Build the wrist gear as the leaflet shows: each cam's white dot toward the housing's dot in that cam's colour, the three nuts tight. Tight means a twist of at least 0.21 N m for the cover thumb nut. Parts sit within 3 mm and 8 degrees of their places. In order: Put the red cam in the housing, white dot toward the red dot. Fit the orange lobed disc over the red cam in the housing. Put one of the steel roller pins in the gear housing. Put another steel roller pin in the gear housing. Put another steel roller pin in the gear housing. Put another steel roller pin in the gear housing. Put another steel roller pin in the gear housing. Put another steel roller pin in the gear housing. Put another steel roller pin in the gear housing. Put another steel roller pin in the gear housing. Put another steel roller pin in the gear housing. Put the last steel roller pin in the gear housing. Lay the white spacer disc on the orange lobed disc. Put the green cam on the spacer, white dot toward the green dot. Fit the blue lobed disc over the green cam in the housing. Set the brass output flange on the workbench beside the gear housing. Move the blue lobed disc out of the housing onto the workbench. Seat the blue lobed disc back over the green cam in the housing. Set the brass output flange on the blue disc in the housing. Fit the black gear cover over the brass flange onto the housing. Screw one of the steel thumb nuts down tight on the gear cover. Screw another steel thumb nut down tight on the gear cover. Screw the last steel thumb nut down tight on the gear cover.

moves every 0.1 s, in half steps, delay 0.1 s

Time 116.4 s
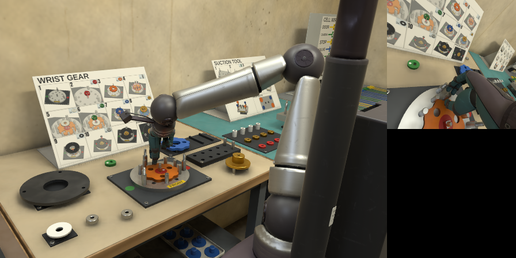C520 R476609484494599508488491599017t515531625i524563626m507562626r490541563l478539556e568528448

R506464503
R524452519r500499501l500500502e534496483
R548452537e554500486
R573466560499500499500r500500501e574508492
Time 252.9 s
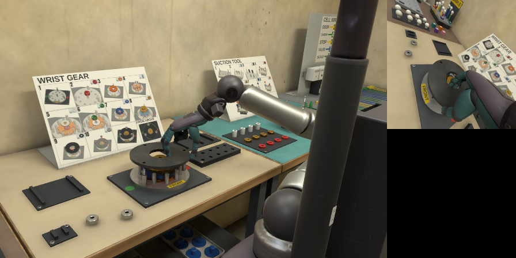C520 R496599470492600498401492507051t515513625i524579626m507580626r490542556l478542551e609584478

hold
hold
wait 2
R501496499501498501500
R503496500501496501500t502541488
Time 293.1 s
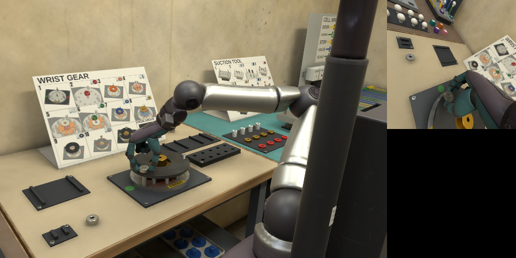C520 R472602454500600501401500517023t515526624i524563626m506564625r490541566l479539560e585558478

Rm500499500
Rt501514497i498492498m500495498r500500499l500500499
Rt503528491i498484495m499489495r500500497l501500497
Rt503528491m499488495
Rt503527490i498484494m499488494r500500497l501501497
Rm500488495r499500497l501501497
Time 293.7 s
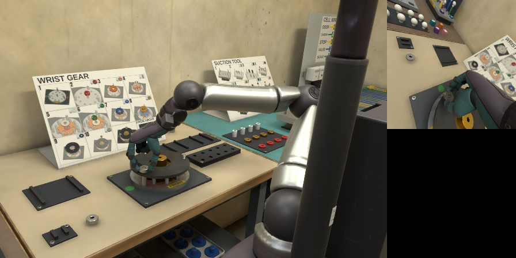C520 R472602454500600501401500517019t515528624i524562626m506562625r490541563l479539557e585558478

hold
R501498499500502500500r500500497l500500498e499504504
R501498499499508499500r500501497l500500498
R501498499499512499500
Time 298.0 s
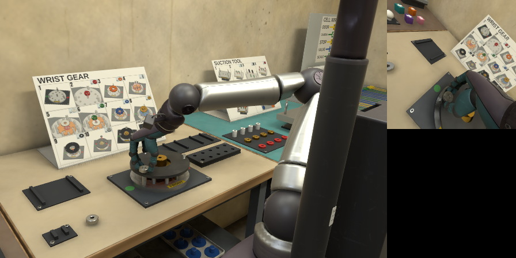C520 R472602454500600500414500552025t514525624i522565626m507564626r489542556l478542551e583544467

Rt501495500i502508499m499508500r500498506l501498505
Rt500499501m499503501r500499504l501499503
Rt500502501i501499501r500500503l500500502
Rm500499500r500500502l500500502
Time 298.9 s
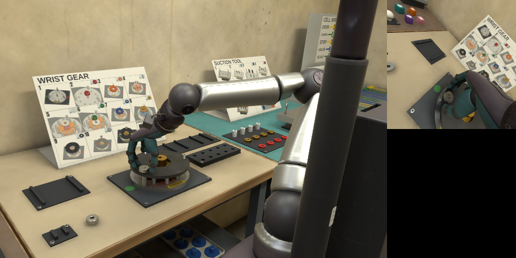C520 R472602454500600500414500552041t515519625i523575626m506574625r490540564l478539558e583544467

Rl501500501
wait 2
R501482499
R499464496500498500500
R485456473500492500500
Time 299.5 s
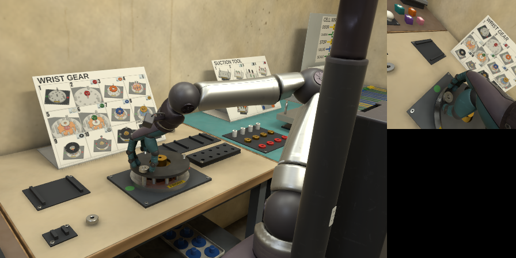C520 R472600454500600500414500552041t515519625i523575626m506574625r490540566l479539559e583544467

R468462447500482500500
R448476419500474500500e435484502
R437488402500470500500e417482501
R430496392500468500500e407480496
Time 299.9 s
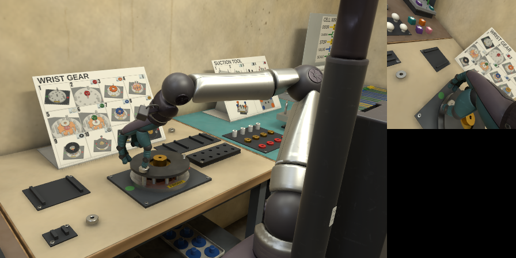C520 R466595445500600500410500543041t515519625i523575626m506574625r490540566l479539559e578542467

R429500388500468500500e403480489
R429502388500466500500e400484486
R432508390500466500500e401490485
R444532409499468501500e412502494
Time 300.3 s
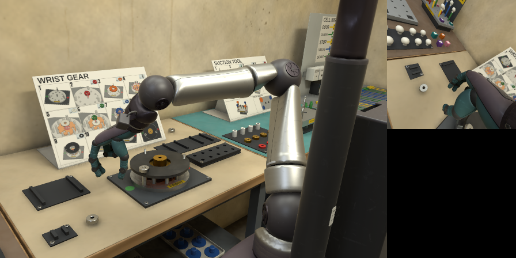C520 R454595427501600500403501525041t515519625i523575626m506574625r490540566l479539559e562539466

R458560432499470501500e428514504
R478578460499476501500e449522514
R490578479499480501500
R499554493
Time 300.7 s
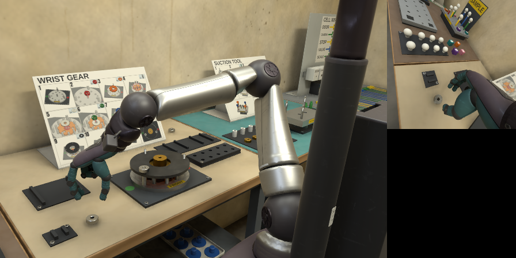C520 R447605416501600500400501509041t515519625i523575626m506574625r490540566l479539559e548540465

hold
hold
hold
hold
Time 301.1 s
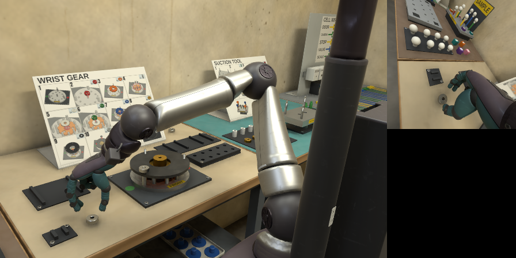C520 R447610415500600500400500505041t515519625i523575626m506574625r490540566l479539559e546542467

R506502497
R507506496
R507512496
R506518497
R504526499
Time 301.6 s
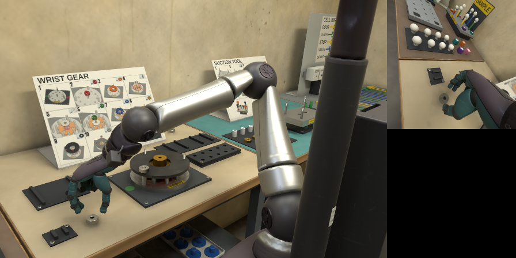C520 R448611415500600500400500505041t515519625i523575626m506574625r490540566l479539559e547542467

R503530500
R503528500
R503522500
hold
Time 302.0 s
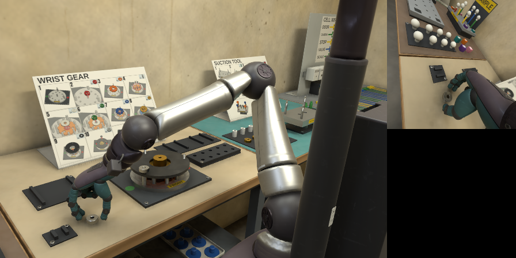C520 R448616415500600500400500505041t515519625i523575626m506574625r490540566l479539559e545542466

hold
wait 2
Rt500506500i500494500m500495500
hold
Rt500506500i500493500m500495500
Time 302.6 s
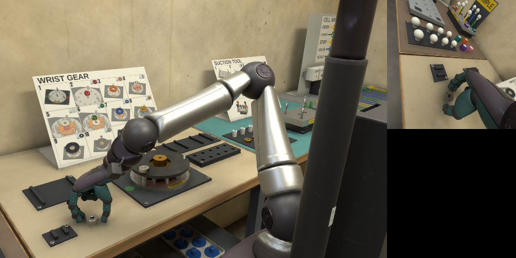C520 R448617415500600500400500505039t515520625i523574626m506573625r490540566l479539559e545542466

Rt500505500i500493500m500495500
Rt500505500i500493500m500495500
Rt500505500i500493500m500495500
Rt500500499i500498499m500495500
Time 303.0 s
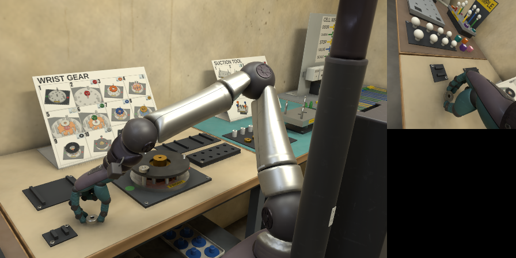C520 R448617415500600500400500505024t515526625i524565626m506566625r490540566l479539559e545542466

Rm500495500
Rm500495500
Rt501509499i500495499m500499499
Rt501514498i499493499m500498498r500500497l500500498
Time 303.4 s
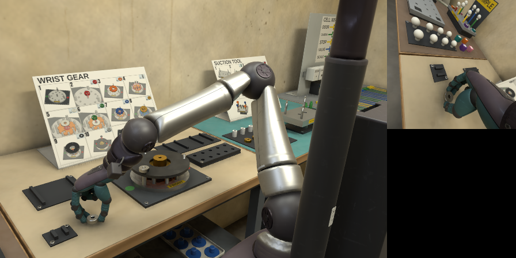C520 R448617415500600500400500505023t515525624i524564625m506562626r490540566l479539559e545542466

Rt501515497i499493499
Rt501513497m500496498r500500497l501500497
Rt501512497i499492498r500500497l501501497
R501496499r500500497
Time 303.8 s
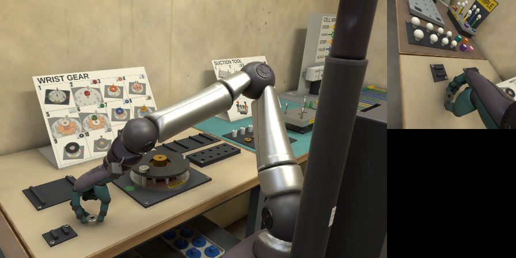C520 R448617415500600500400500505020t514528625i524563626m506563625r490540563l479539557e545542466

R503480500500498500500r500500497l500500498e503504506
R503460503t502511497r500500497l500500498e511506509
R506432511500496500500e524508513
R510414527500494500500r500501497l500501498e535512519
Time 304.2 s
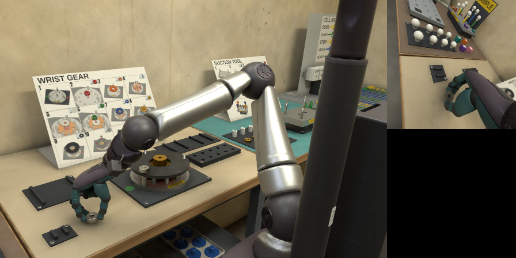C520 R448615415500600500400500505020t514528625i524563626m506563625r490540560l479540554e546542467

R521422558500492500500e552524536
R530442591500492500500e566540550
R539466616500492500500t502513497m500495498r500501499l500501499e576554557
R541478628500492500500t502514497i498491497e579564557
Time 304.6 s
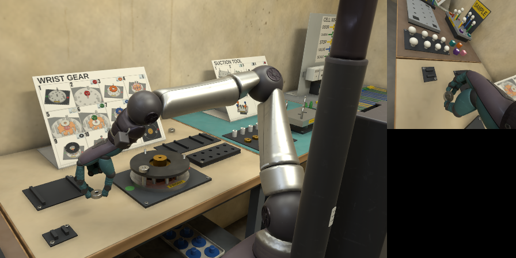C520 R450603423500600500400500501020t515527624i524563626m506563625r490541557l479541552e553546472

R543484632500492500500r500501499l500501499e576568552
R543486632500492500500r499501499e570568546
R544488631500492500500e566566539
R541490630500492500500e558564533
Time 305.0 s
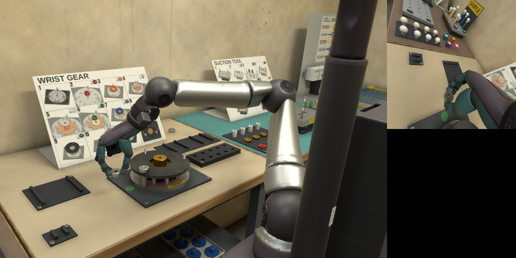C520 R457599445500600500400500496020t515527625i524562626m507563625r490542556l478542551e566556481

R541490630500492500500e551560526
R541490628500492500500e544556522
R540490621501492499500e534548517
R537492609501494499500e525542514
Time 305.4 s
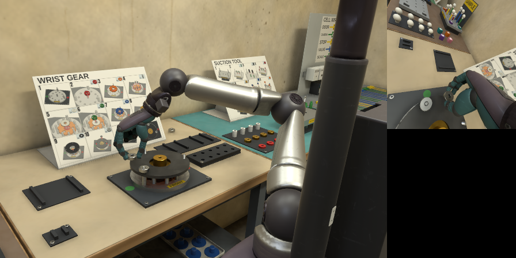C520 R463598466500600499400500492020t515527625i524562626m507563625r490542556l478542551e575567486

R529496589501494499500
R522500565
R512502538
hold
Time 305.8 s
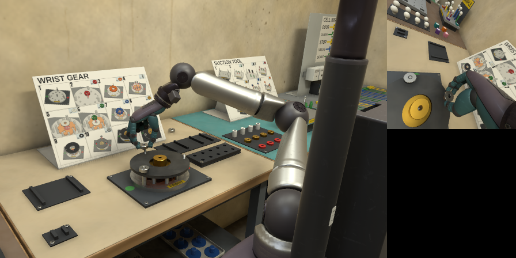C520 R468597483500600500401500488020t515527625i524562626m507563625r490542556l478542551e579573488

hold
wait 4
R500498497
hold
hold
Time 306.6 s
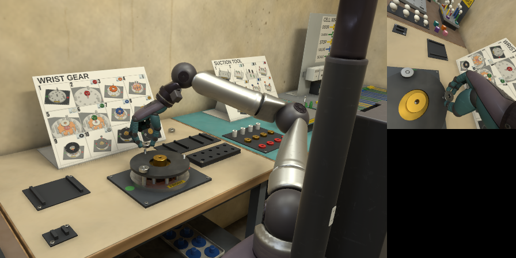C520 R469597485501600500401501488020t515527625i524562626m507563625r490542556l478542551e580574488

R499498499496500501500
R496498499490500501500
R496500499487500501500
R499502499t503514496r500501500
R501504499
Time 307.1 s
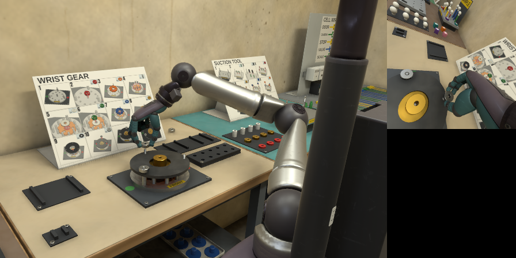C520 R468597485500600496401500488020t515527625i524562626m507563625r490542556l478542551e579575489

R501506499
R501508499
R500510497
R501510499
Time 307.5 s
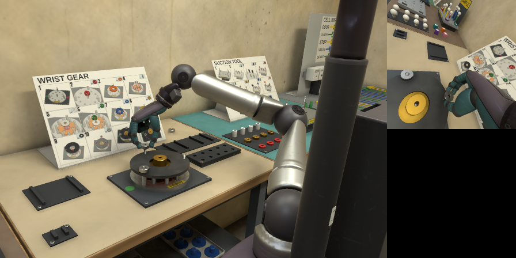C520 R468599485500600494401499488020t515528624i524563626m507563625r490543556l478542551e579576489

R501510499t502515496
R501510499
R500510497
hold
